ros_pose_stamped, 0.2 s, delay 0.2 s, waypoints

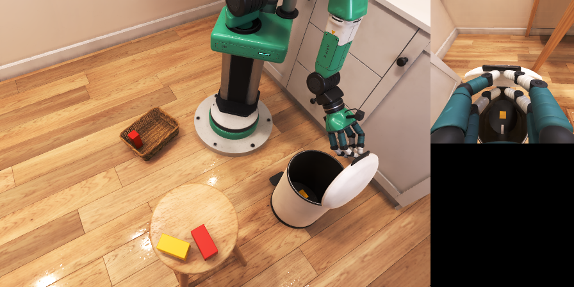R 453 450 591, 53 60 -60, 75 -66 0, 6, tips 18 -11 147, 18 10 146, -18 11 146, -18 -11 147. Camera 980 121 1300, -52 -12 -84, -26 97 2
pose: {position: {x: 0.4532, y: 0.4498, z: 0.5912}, orientation: {x: -0.814, y: -0.371, z: -0.408, w: 0.185}}
gripper: {position: 0.0056}
thumb: {thumb_x: 0.0184, thumb_y: -0.0112, thumb_z: 0.1469}
index: {index_x: 0.0184, index_y: 0.0105, index_z: 0.1465}
middle: {middle_x: -0.0184, middle_y: 0.0113, middle_z: 0.1464}
ring: {ring_x: -0.0184, ring_y: -0.0112, ring_z: 0.1468}

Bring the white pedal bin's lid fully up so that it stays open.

pose: {position: {x: 0.4784, y: 0.4753, z: 0.5989}, orientation: {x: -0.809, y: -0.369, z: -0.415, w: 0.192}}
gripper: {position: 0.0064}
thumb: {thumb_x: 0.0184, thumb_y: -0.0110, thumb_z: 0.1468}
index: {index_x: 0.0184, index_y: 0.0104, index_z: 0.1466}
middle: {middle_x: -0.0184, middle_y: 0.0119, middle_z: 0.1472}
ring: {ring_x: -0.0184, ring_y: -0.0127, ring_z: 0.1467}
